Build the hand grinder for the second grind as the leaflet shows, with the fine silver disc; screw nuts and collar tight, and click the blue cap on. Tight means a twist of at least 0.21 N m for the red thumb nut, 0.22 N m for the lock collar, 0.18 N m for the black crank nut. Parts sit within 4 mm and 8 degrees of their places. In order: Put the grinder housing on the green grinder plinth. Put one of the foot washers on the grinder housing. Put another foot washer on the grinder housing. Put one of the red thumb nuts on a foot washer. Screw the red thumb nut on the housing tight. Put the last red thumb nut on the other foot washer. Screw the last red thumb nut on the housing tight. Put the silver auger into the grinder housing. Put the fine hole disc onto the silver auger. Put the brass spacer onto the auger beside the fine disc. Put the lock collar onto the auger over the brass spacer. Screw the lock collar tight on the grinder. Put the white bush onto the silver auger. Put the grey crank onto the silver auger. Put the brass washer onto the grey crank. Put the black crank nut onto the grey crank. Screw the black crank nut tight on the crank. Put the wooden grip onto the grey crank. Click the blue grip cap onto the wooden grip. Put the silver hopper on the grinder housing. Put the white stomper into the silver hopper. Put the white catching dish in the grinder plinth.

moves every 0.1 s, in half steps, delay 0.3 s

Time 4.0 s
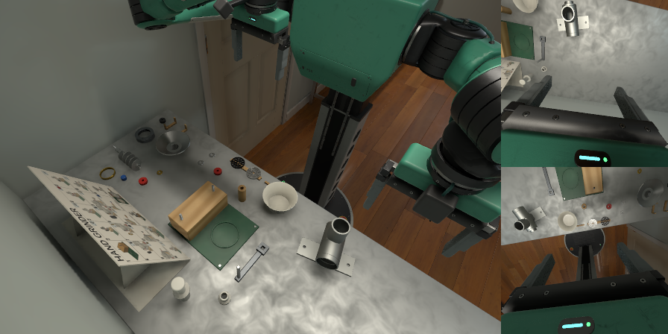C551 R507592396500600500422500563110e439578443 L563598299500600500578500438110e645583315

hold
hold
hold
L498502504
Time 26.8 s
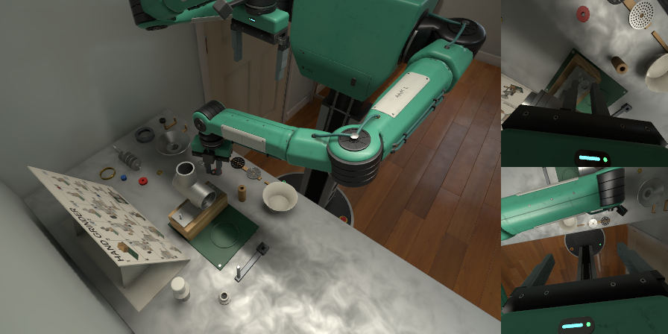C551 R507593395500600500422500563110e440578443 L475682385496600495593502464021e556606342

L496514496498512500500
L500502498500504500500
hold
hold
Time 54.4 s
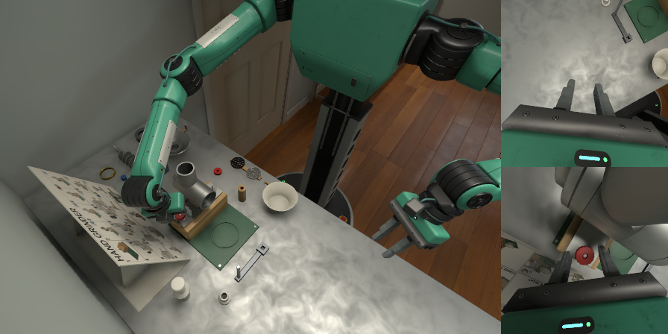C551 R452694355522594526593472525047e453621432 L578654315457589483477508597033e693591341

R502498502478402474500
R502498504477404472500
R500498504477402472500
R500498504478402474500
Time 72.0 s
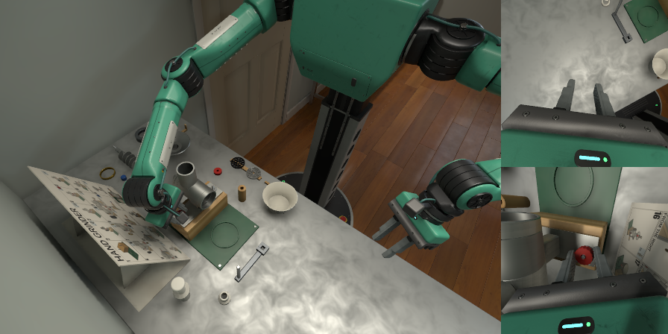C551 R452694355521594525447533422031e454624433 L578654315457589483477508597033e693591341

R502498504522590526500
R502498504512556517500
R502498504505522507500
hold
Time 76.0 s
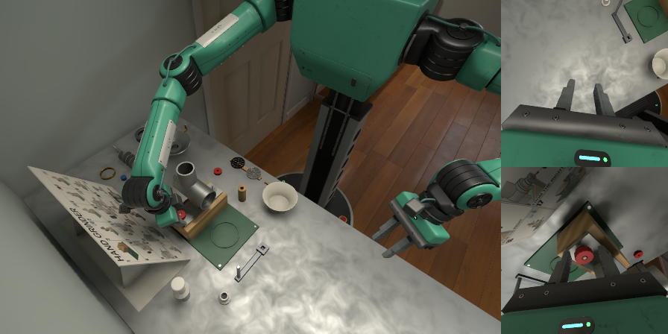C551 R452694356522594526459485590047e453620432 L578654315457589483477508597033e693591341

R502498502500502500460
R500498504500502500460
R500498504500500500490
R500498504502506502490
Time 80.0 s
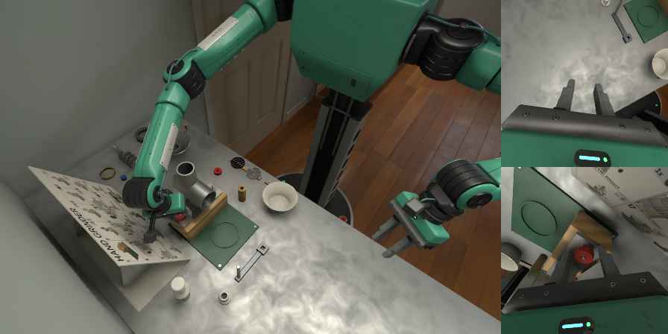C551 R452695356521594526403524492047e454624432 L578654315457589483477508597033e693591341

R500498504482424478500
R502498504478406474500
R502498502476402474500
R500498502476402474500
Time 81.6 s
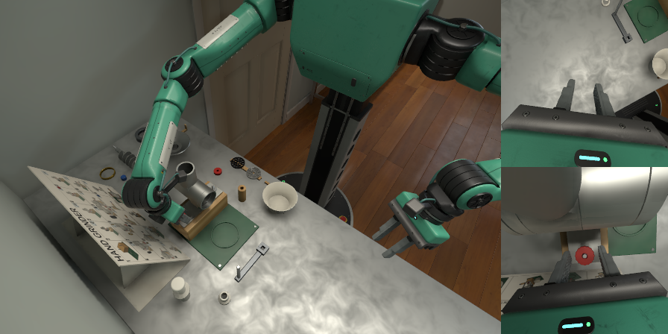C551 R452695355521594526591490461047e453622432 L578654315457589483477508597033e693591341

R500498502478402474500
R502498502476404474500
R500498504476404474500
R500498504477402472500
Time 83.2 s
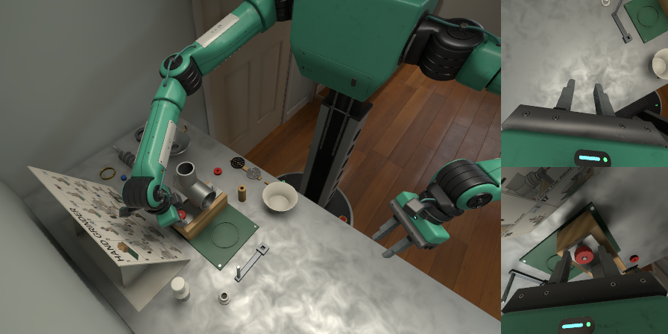C551 R452695356521594526456485589046e453620432 L578654315457589483477508597033e693591341

R500498504502506502500
R500498504509540511500
R500498504518578522500
R499498506524596526500
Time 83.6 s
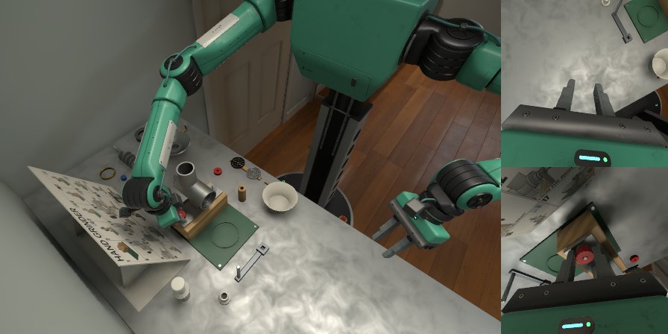C551 R452695355522594526457485589031e453620431 L578654315457589483477508597033e693591341

R499498506525598529500e511508491
R499498506526598527500
R499498506526598527500
R499498506526600527500
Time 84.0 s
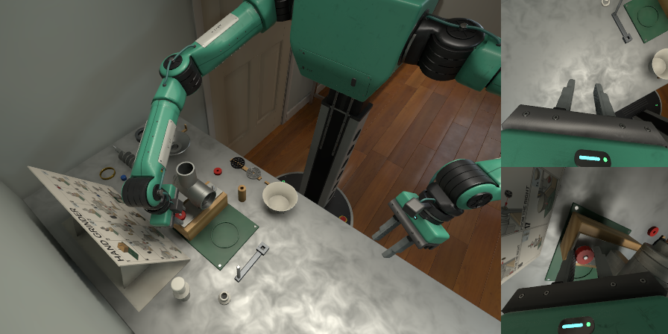C551 R452695355522594525522470593031e453621432 L578654315457589483477508597033e693591341

R499498506524600526500
R501498506523598528500
R501498506523598528500
R501498506523598528500
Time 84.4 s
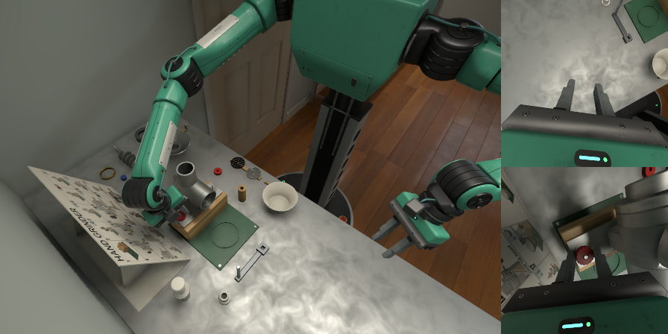C551 R452695355522594526583468546031e453622432 L578654315457589483477508597033e693591341

R499498506523598528500
R499498506523598528500
R500498504523598528500
R500500504523598528500
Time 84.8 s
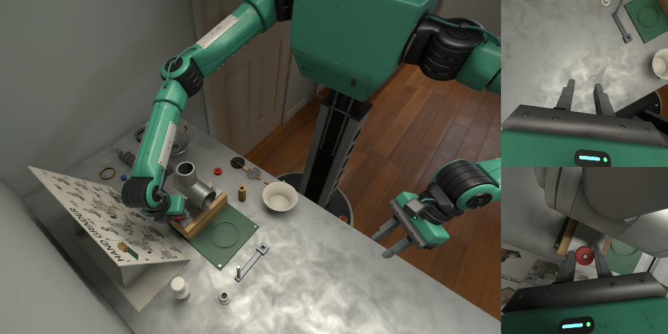C551 R452695355522594526595485473031e453622432 L578654315457589483477508597033e693591341

R500500504523598528500
R500502504525600529500
R499502506527600529500
R499500506527600529500
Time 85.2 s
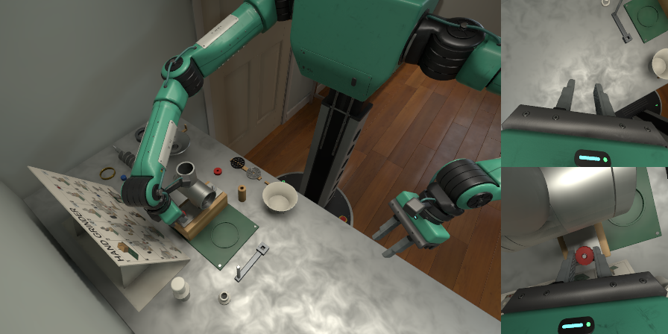C551 R452694355523594524553509415031e453622433 L578654315457589483477508597033e693591341

R499500506525600529500
R499500506525602529500
R499500506524602526500
R501498506524600526500e509510495
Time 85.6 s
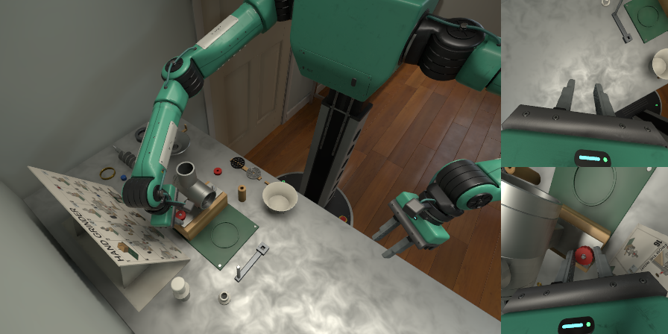C551 R452695355521594525480530407033e454623432 L578654315457589483477508597033e693591341

R501498506524594526500
R502498504514560517500
R502498504505524507500
hold
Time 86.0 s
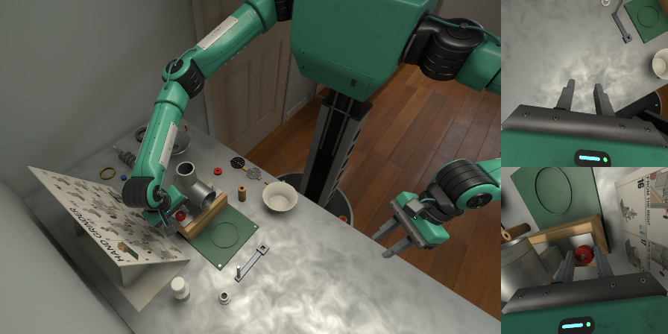C551 R452695356521594526419532450032e454624432 L578654315457589483477508597033e693591341

hold
R502498504502510502500
R502498504504518504500
hold
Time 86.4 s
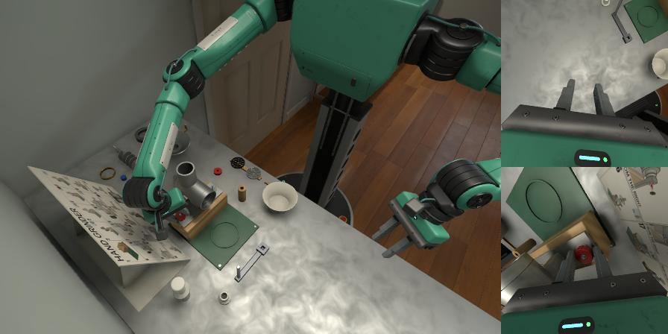C551 R452695356521594526414530459031e454624432 L578654315457589483477508597033e693591341

R502498504502508500500
hold
hold
R502498504500502500514
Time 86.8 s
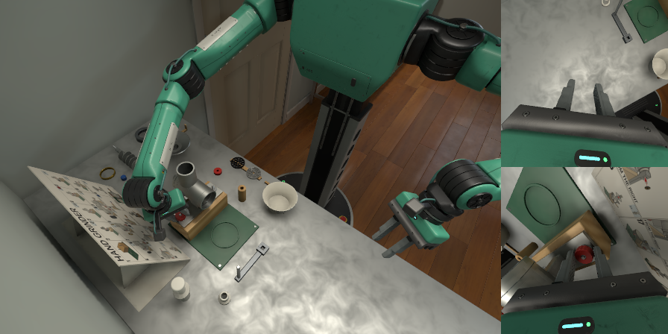C551 R452695356521594526411529466031e454624432 L578654315457589483477508597033e693591341

R502498504500502500510
hold
hold
hold
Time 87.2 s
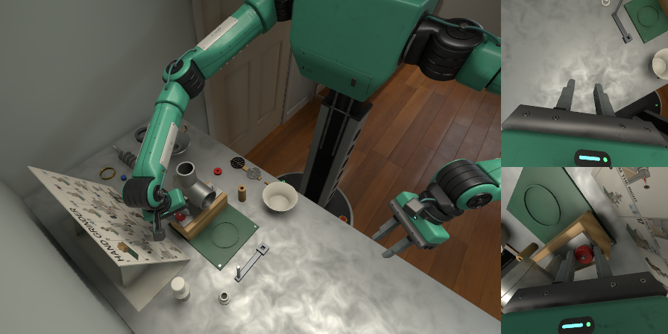C551 R452695356521594526411529466041e454624433 L578654315457589483477508597033e693591341

hold
R494476495 L495500510488530495500
R487452491498498500500 L488502517477560488500
R479434488488482499500 L475506528471578485500
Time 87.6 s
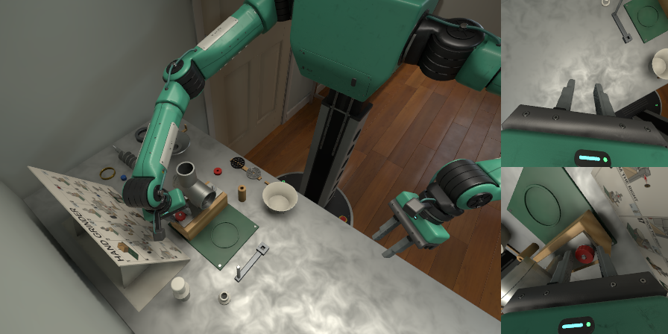C551 R452695356521594526410529467041e454624433 L578654315457589483477508597033e693591341

R471432493476460498500 L464512539467586485500
R457438506464442498500 L455514550467590485500
R444448523460430500500 L448516557467592485505
R436454536457424504500 L440520562467592489500e430520455
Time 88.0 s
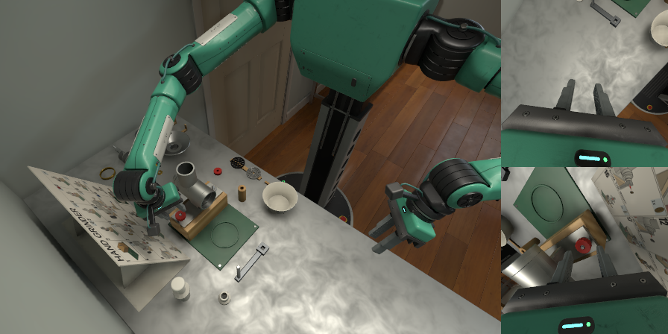C551 R448683353519596520416526452041e450619434 L574656320458590488531527591033e688593337

R433456544459422510500 L433526564467594491503e420518452
R429458551460424514500 L431528568469594491500
R424458555462424518500 L428528573471592491500
R422460555465424525500 L424528579471592493500
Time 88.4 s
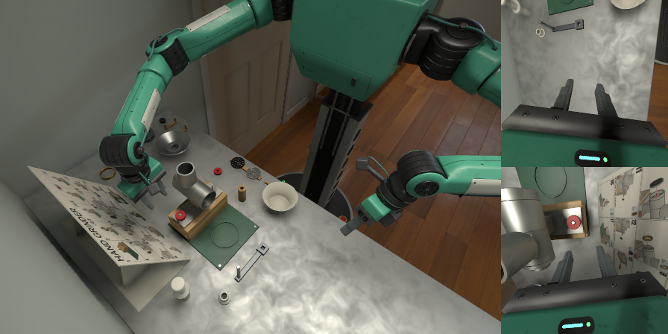C551 R435673359510599498455503411041e438614453 L561661332461592494583538541038e674597327

R427464549467424529500 L418528582470594495503e377522460
R436466542469424533500 L413530586472594497500e367520467
R446470537472428537500 L409532588474592499503e360518476
R463476525476438536500 L409534588474590501500
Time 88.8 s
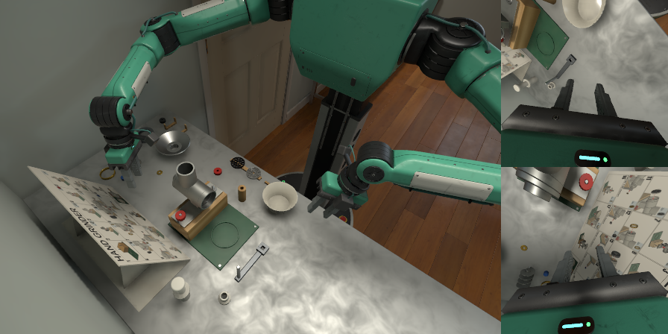C551 R418664370501597474513474404041e430611477 L544668348464593500589535470040e651603318

R479482512483452530500 L411534590474588501500
R492490503490472519500 L413532592476586502500
L411530592480582504503
L409534590481578506500
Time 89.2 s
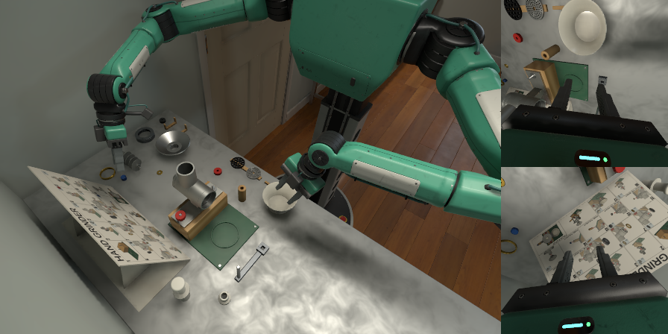C551 R409659375493590456560469427041e429610491 L524675367466594505548522415043e620607315

L407536587481574506500
L409538588481570506500
L411538590485562507500
L415542590491540505500
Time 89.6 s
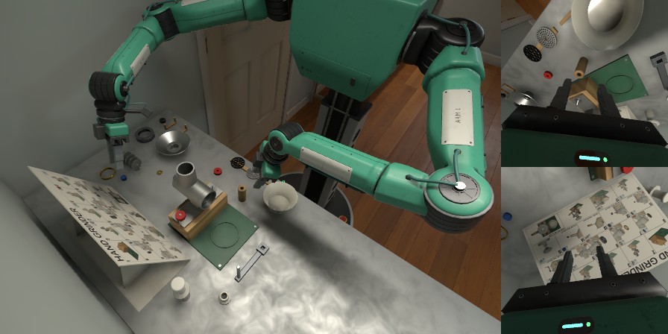C551 R409659375492589455564470430041e429610492 L503683386468594511491508401046e589609322

L419544587496518504505
L424546577
L431548566500498502497
L456548540
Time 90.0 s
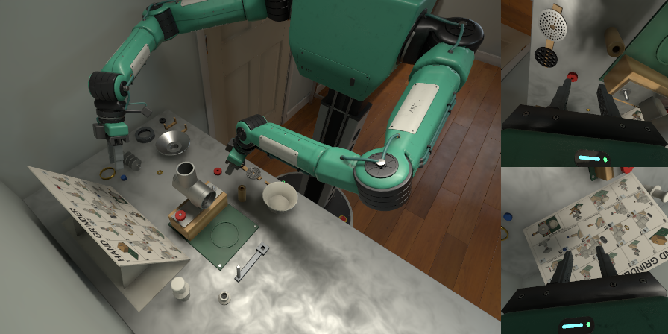C551 R409659375492589455564470430041e429610492 L484693405469594513459500409051e565614336

L480544518
L498526502
hold
L504500498
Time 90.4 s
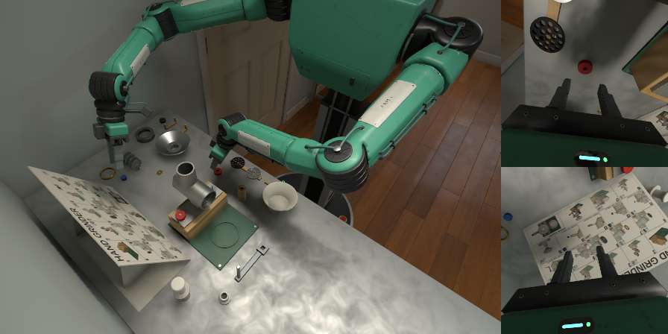C551 R409659375492589455564470430041e429610492 L473703415469594513459499409048e555621349

hold
hold
hold
hold
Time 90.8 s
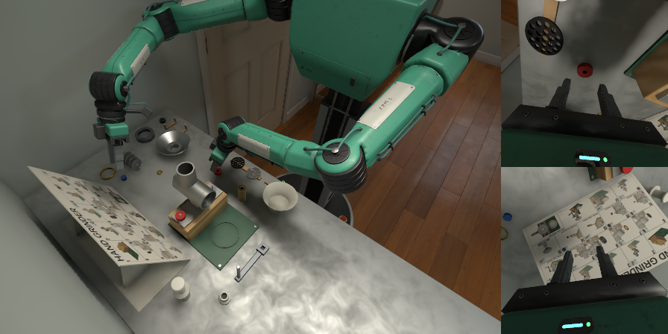C551 R409659375492589455564470430041e429610492 L473705415469594513460499408048e555622349

hold
hold
hold
R506496499
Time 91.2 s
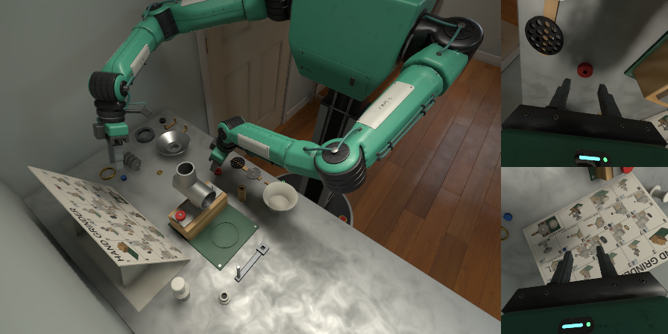C551 R409659375492589455564470430041e429610492 L473705415469594513460499408048e555622349

R508496499 L502498498
hold
hold
hold
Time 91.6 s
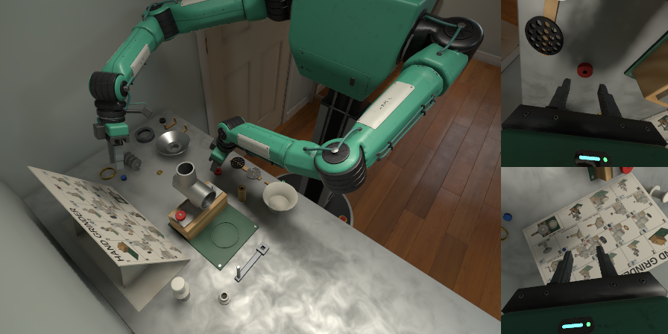C551 R409659375492589455564470430041e429610492 L473705415469594513460499408048e555622349

L504514502
L504532504
L503540506
L502536504
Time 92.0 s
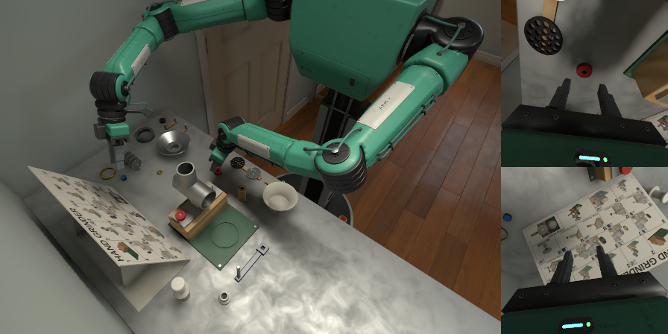C551 R409659375492589455564470430041e429610492 L473705415469594513460499408048e555622349

L502532502
L502524500
L504514500
hold
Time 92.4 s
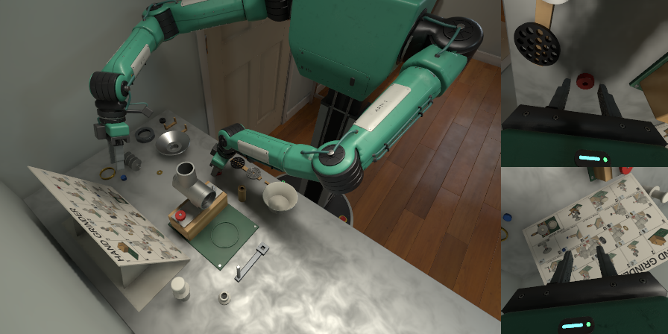C551 R409659375492589455564470430041e429610492 L473714416469594513460499408048e555627352

hold
L502498500500502500460
L502498500500502500460
L502498500500500500460
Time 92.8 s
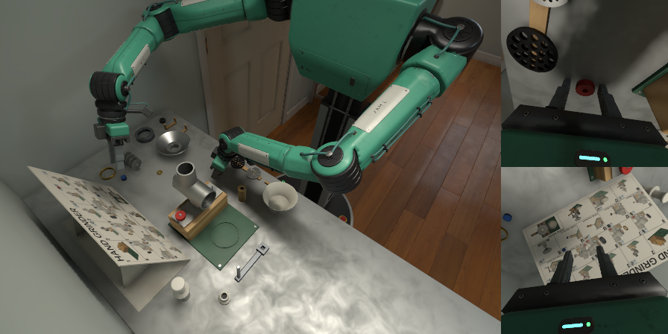C551 R409659375492589455564470430041e429610492 L473716416469594513460499408048e555629353

L502498500500498500490
L504496500500500500490
L504496500500500500490
hold
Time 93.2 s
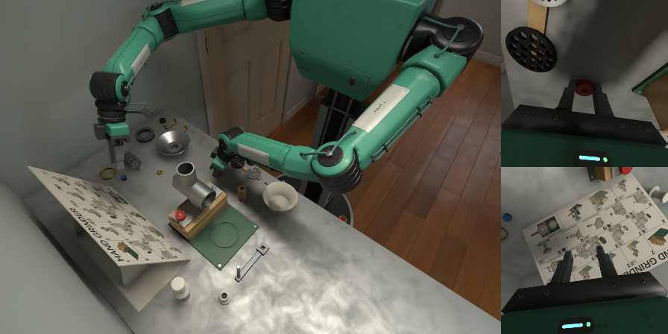C551 R409659375492589455564470430041e429610492 L473716416469594513460500408029e555629353

hold
hold
hold
L502474500
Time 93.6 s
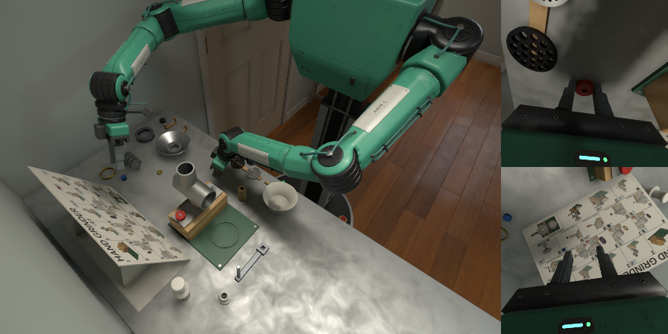C551 R409659375492589455564470430041e429610492 L473716416469594513460500408029e555628353

L502448498500494500500
L504424484500470496500
L507412467501442492500
L510406443499424490500
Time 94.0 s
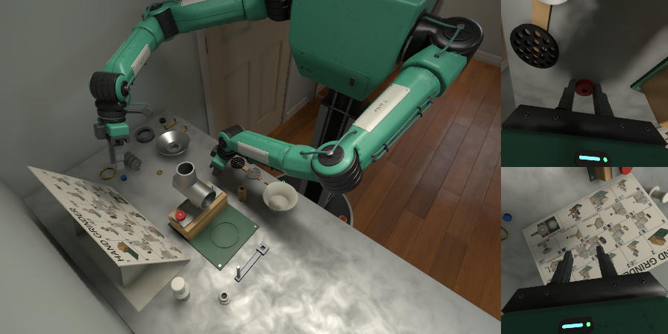C551 R409659375492589455564470430041e429610492 L473711416469594513461500408029e555625351

L510410421499414492500
L507424406496410498500
L507442404496410502500
L504466414495412506500e511498489
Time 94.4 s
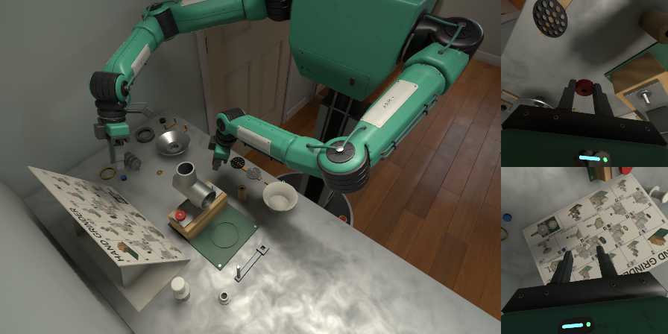C551 R409659375492589455564470430041e429610492 L474692404472596497513501401029e557617345

L501488428493420507500e504514502
L497510453493446505500
L494520475498474504500
L497516490
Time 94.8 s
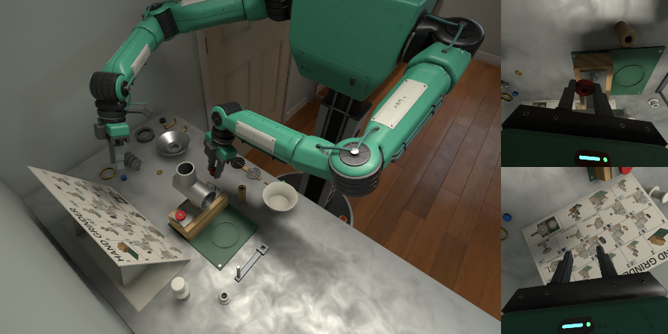C551 R409659374492589455564470430041e429610492 L475684385478595477570499429029e559615342

L500504496500498502500
hold
hold
L504508498
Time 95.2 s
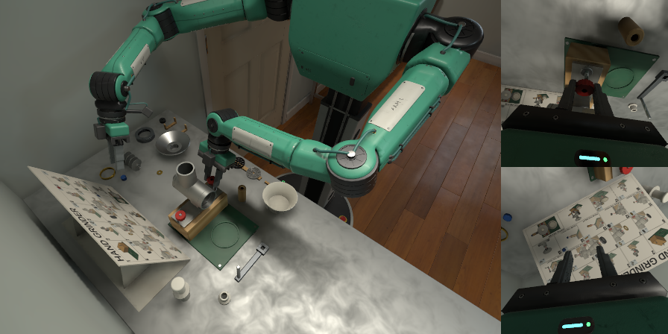C551 R409659375492589455564470430041e429610492 L473687382479594474578500437029e559617343

L504516496498500500500
L504520496
L502518500
L502518500
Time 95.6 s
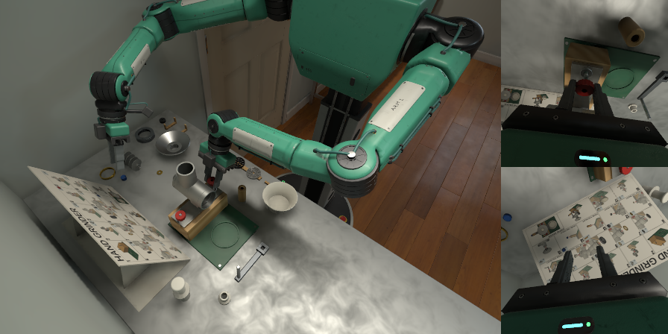C551 R409659375492589455564470430041e429610492 L473689382479594473578499437029e559618343

L502516500
L502508500
hold
hold
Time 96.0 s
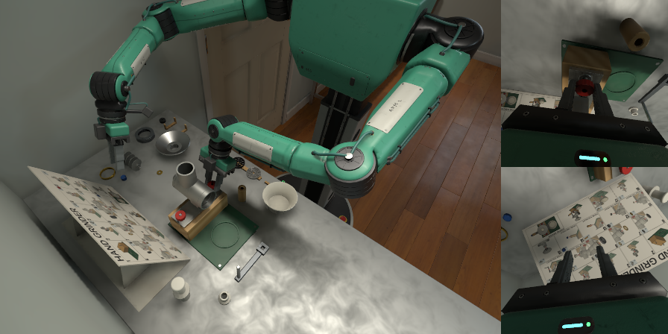C551 R409659375492589455564470430041e429610492 L473694381479594473578499438029e559620344

L502500500491540489500
L502500500482580478500
L504500498477596472500
R502498500 L504498498473598469500e477458506
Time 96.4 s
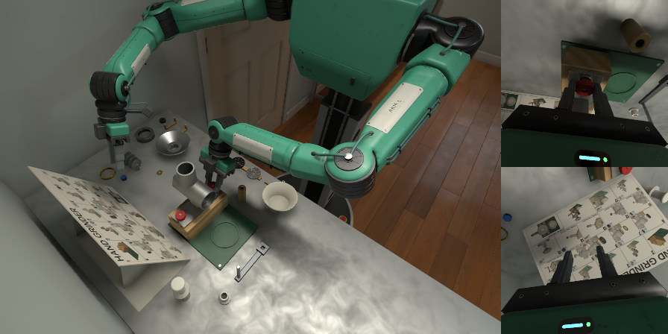C551 R409659375492589455564470430041e429610492 L473694381478594473571496429030e559619344

L504498498473598471500
L504498498475596471500
L502496498475596471500
L502496498476590474500
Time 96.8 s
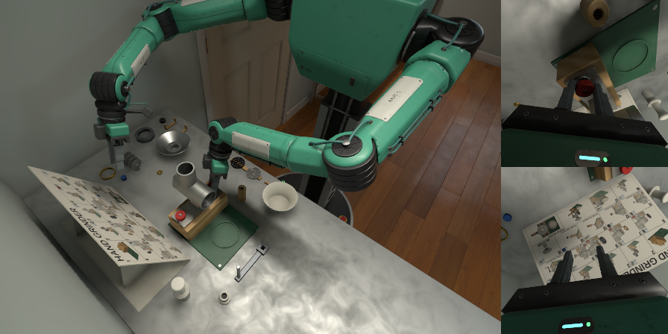C551 R409659375492589455564470430041e429610492 L473694381478594474504474403031e555610343

L502496498483558484500
hold
hold
hold
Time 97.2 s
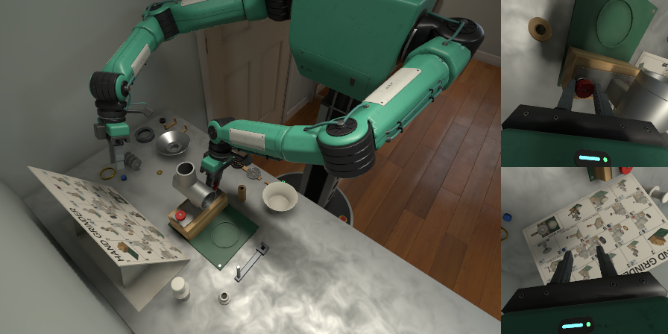C551 R409659375492589455564470430041e429610492 L473694381479594473445466424031e552602345

L502496498500500502516
hold
hold
L504498502500498500500
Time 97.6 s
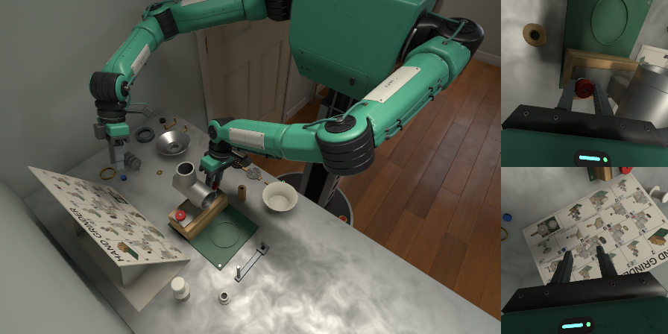C551 R409659375492589455564470430041e429610492 L473694381479594473443466425037e552601345

L504498502505476507500
L502498502514438517500
L502498500520410526500e517548496
L504498498521400528500
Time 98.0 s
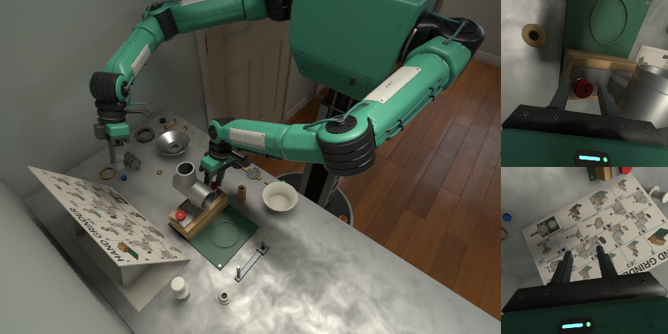C551 R409659374492589455564470430041e429610492 L473694381479594473449466421047e552602345

L504498498523400530500
L502498500523400530500
L502498500523400528500
L504500500523398528500
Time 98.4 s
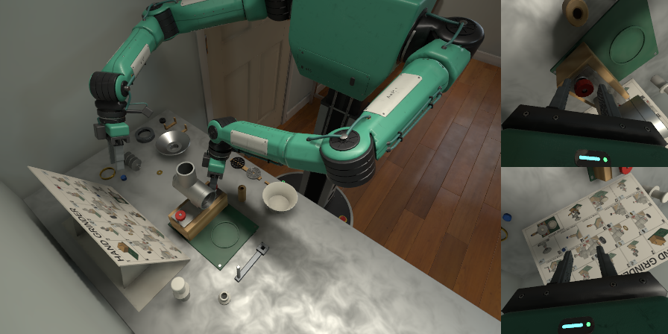C551 R409659374492589455564470430041e429609492 L473694381479594473520477405047e556611344

L504498500521400530500
L502498502521400530500e519556510
L502498502523400530500
L504500500523400528500
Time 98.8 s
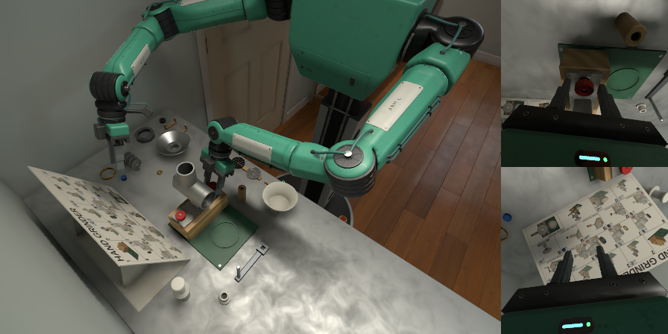C551 R409659375492589455564470430041e429609492 L473694381479594473583502444047e559621344

L504498498523400528500
L502498500523400530500
L502498500521400530500e517556528
L502498502521400528500
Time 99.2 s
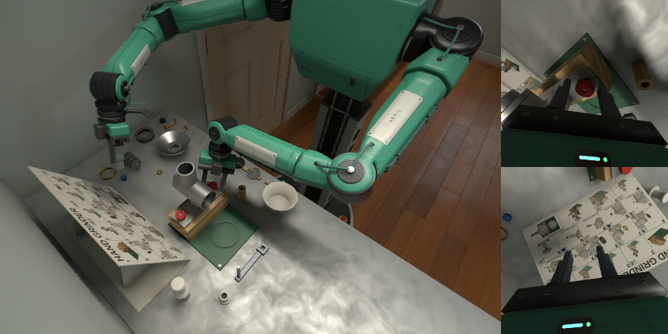C551 R409659375492589455564470430041e429610492 L473694381479594474595526517047e564632347

L504498502521400528500e511544527
L502498500521400530500e503518510
L502500500521400530500e500504502
L502498500523400530500e498498502
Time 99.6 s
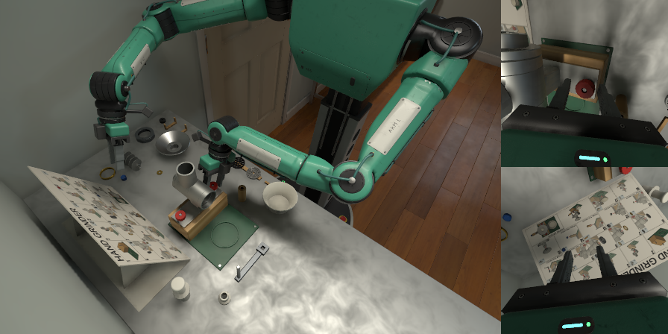C551 R409659375492589455564470430041e429609492 L473694382479594473558534574047e566641351

L504498500523400528500e498498502
L504498500523400528500e498500502
L504498502523400528500e496498500
L504498500523400530500e498498500
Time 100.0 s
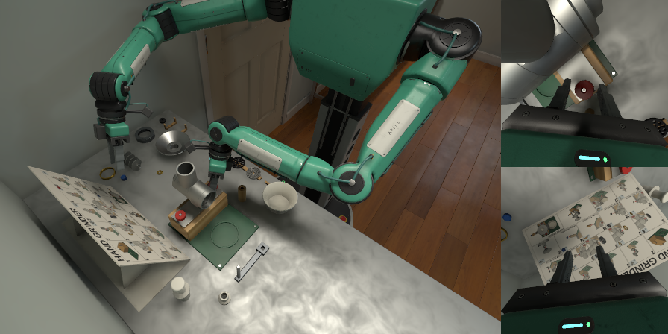C551 R409659374492589455564470430041e429610492 L473694381479594473474521594047e567644353

L504498498521400528500e498500502
L504498500523400528500e498500504
L502498502518422522500e498500504
L502498500509462511500
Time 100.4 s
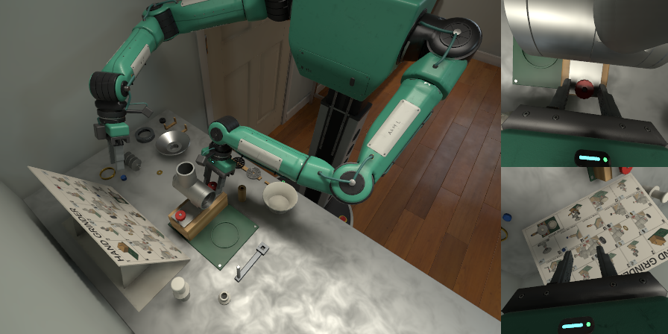C551 R409659374492589455564470430041e429610492 L473694381479594473415495552047e568644352

hold
hold
L504498500500500500460
L504498500500500500460
